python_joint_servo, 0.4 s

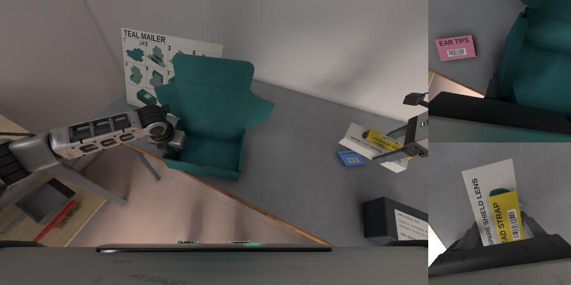R joints -8 105 -23 96 -65 51 123, 352 -498 127, 13 16 -98, 77 -64 0, 83. L joints 50 41 -77 106 47 -78 54, 422 145 23, 22 -4 -98, -20 -98 -1, 9. Torso joints 460. Base. Head 0 56. Camera 111 0 521, 56 0 -83, 0 -100 0
right.servo_j([-0.142, 1.830, -0.400, 1.676, -1.133, 0.892, 2.152])
right.gripper.move(0.083)
left.servo_j([0.867, 0.709, -1.341, 1.856, 0.819, -1.356, 0.939])
left.gripper.move(0.009)
torso.move(0.460)
base.move(0.000, 0.000, 0.000)
head.move(-0.002, 0.978)

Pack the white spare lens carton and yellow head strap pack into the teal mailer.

right.servo_j([-0.243, 1.777, -0.237, 1.652, -1.198, 0.952, 2.185])
right.gripper.move(0.078)
left.servo_j([0.871, 0.699, -1.342, 1.852, 0.819, -1.360, 0.936])
left.gripper.move(0.007)
base.move(-0.003, 0.000, -0.020)
